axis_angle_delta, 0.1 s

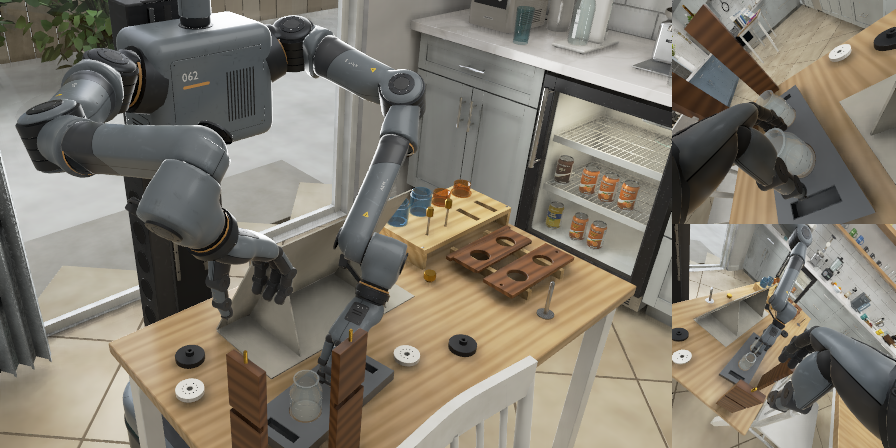R 638 -297 383, 0 0 -100, -14 99 0, 47, tips 17 15 124, 26 79 125, 6 80 124, -16 81 121. L 566 -36 64, 0 0 -100, -25 97 0, 84, tips 16 4 124, 28 -96 125, 6 -97 124, -13 -40 66. Base. Camera 1259 -703 937, -64 58 -51, 66 75 3

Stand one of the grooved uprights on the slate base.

right position: 0.0 0.0 0.0; gripper: 5.2; thumb: 0.0 -0.3 0.0; index: 0.0 0.2 0.0; middle: 0.0 0.1 0.0; ring: 0.0 0.0 0.0
left position: 0.0 0.0 0.4; thumb: 0.0 0.0 0.0; index: 0.0 0.0 0.0; middle: 0.0 0.1 0.0; ring: 0.0 0.0 0.0
base: 0.0 0.0 0.0
